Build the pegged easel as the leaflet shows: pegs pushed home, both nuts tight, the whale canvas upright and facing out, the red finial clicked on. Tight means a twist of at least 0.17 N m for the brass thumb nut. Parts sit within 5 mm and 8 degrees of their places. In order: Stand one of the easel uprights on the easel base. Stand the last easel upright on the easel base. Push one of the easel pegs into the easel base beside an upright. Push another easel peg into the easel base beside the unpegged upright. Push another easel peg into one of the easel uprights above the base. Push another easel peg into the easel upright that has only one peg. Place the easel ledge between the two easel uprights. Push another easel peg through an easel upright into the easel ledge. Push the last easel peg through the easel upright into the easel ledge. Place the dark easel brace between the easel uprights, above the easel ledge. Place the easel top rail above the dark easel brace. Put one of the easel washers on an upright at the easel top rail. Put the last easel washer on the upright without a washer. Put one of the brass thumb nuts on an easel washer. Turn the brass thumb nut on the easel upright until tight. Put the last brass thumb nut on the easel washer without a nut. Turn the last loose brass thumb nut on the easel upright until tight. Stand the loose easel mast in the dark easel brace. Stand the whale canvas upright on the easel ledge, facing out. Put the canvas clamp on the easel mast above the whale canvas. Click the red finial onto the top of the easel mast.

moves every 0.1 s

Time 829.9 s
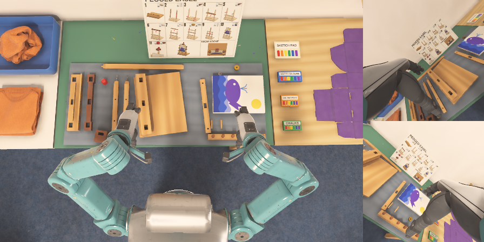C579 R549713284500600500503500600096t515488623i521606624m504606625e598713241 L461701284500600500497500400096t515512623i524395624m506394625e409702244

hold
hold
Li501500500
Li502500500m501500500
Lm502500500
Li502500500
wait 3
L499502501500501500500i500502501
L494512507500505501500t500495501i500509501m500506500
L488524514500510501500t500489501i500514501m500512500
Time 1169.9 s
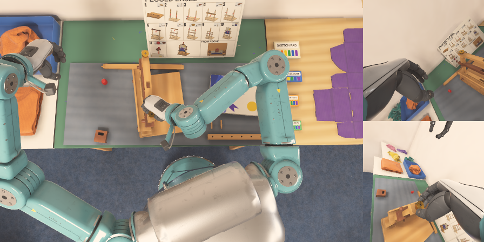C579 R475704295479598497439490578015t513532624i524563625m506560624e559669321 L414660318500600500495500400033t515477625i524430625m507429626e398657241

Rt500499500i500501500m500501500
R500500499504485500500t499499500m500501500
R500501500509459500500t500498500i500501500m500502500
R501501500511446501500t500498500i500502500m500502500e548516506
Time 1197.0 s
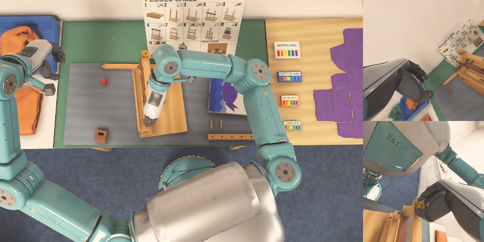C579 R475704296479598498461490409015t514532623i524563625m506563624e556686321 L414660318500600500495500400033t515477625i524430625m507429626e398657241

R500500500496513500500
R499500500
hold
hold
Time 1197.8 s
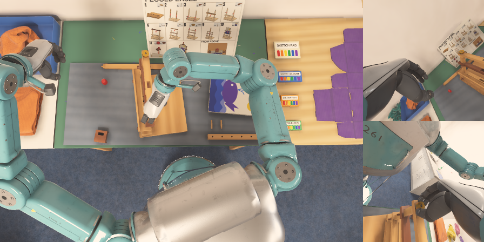C579 R475704296479598498447486417015t514532623i524563625m506563624e560687321 L414660318500600500495500400033t515477625i524430625m507429626e398657241

R500500500499506500500
R500500500499506500500
R500500500498506500500
R500500500498505500500
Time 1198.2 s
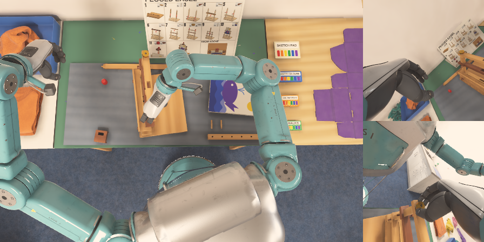C579 R475704296479598498440485422015t514532623i524563625m506563624e562687322 L414660318500600500495500400033t515477625i524430625m507429626e398657241

R500500500499505500500
R500500500499506500500
R500500500499506499500e506496501
R500500500499506499500
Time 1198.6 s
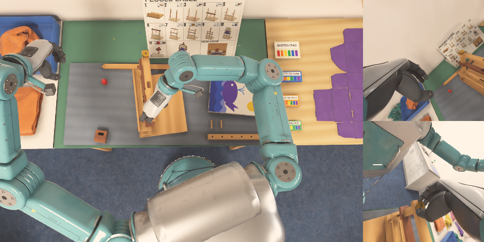C579 R475704296479598498434484427015t514532623i524563625m506563624e564687322 L414660318500600500495500400033t515477625i524430625m507429626e398657241

R500500500499506500500
R500500500499505500500
R500500500499503500500
Rt507527488
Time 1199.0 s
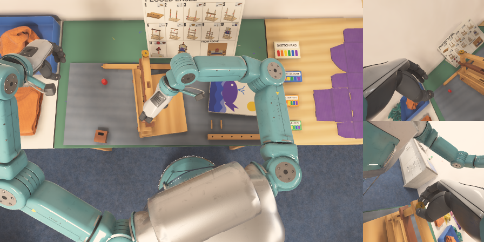C579 R475704296479598498429483431015t514532623i524563625m506563624e566686322 L414660318500600500495500400033t515477625i524430625m507429626e398657241

hold
hold
R500500500500503500500
R500500500499505500500
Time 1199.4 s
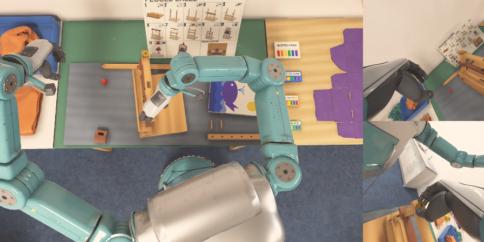C579 R475704296479598498428483432015t514533623i524563625m506563625e566686322 L414660318500600500495500400033t515477625i524430625m507429626e398657241

R500500499499506500500
R500500500499506500500
R500500500499506500500
R500500500498506500500t508527489m499486494
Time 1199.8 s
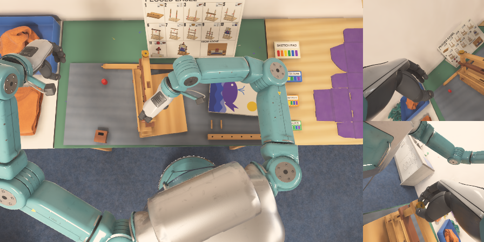C579 R475704296479598498424482438015t514533623i524563625m506563625e568686322 L414660318500600500495500400033t515477625i524430625m507429626e398657241

R500500500498506499500
R500500499499506499500
R500500499499506500500
R500500500499506500500
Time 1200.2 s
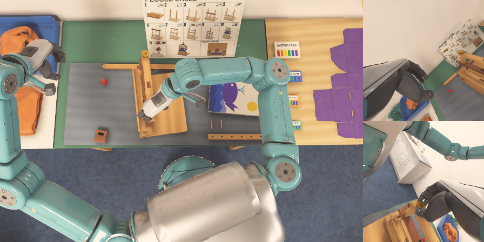C579 R475704295479598498419482445015t515532623i524563625m506563624e569686322 L414660318500600500495500400033t515477625i524430625m507429626e398657241

R500500500499506500500
R500500500499506500500
R500500500499506500500
R500500500499505500500
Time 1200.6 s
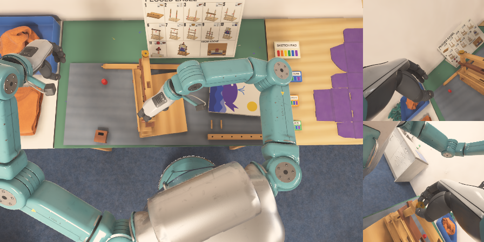C579 R475704296479598498414481453015t515532623i524563625m506563624e571685322 L414660318500600500495500400033t515477625i524430625m507429626e398657241

R500500499499503500500
hold
hold
hold
R500500500500503500500
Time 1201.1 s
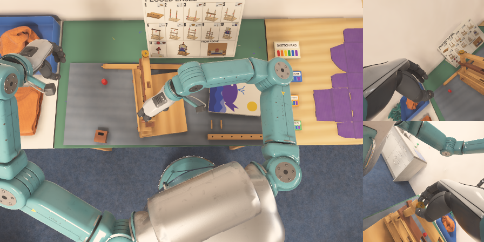C579 R475704295479598498413480455015t515532623i524563625m506563624e571685322 L414660318500600500495500400033t515477625i524430625m507429626e398657241

R500500500499505500500
R500500500499506500500
R500500500499506500500
R500500500499506499500
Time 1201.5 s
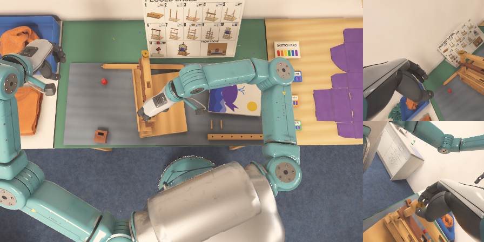C579 R475704295479598498410480461015t515532623i524563625m506563624e572685322 L414660318500600500495500400033t515477625i524430625m507429626e398657241

R500500500498506499500e503495500
R500500500498506500500
R500500500499506500500
R500500500499506500500
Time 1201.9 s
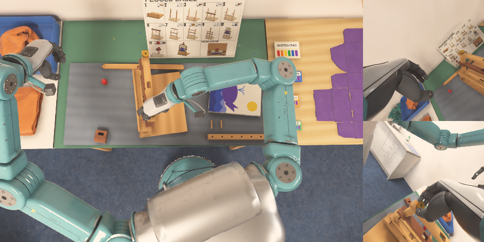C579 R475704295479598497408479468015t515532623i524563625m506563624e573683322 L414660318500600500495500400033t515477625i524430625m507429626e398657241

R500500500499506500500
R500500500499506500500
R500500500499506500500
R500500500499506500500
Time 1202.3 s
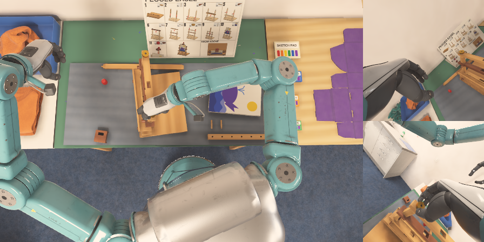C579 R475704295479598498405479476015t514532623i524563625m506563625e574683322 L414660318500600500495500400033t515477625i524430625m507429626e398657241

R500500500499506500500
R500500500498506500500
R500500500498505500500
R500500500499504499500
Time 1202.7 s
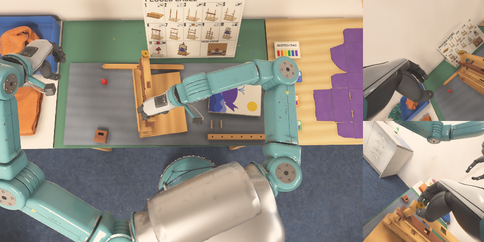C579 R475704295479598497404479484015t513532623i524562625m506563625e574683322 L414660318500600500495500400033t515477625i524430625m507429626e398657241

Rt510527488i497486495
R500500500500501500500
hold
R500500500
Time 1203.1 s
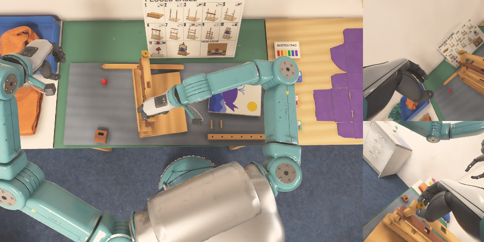C579 R475704295479598498403479485015t514532623i524562625m505563625e574682322 L414660318500600500495500400033t515477625i524430625m507429626e398657241

R500500500500502500500
R500500500499504500500
R500500500499505500500
R500500500499505499500
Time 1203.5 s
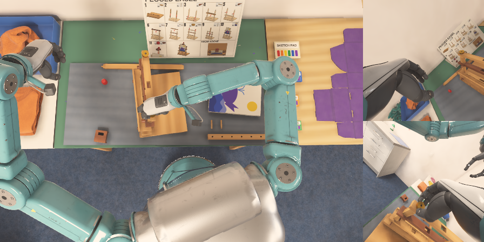C579 R475704295479598498403479489015t514532623i524563625m505563625e574682322 L414660318500600500495500400033t515477625i524430625m507429626e398657241

R500500500499506499500
R499500500499506500500
R500500500499506500500t511527488
R500500500499505500500
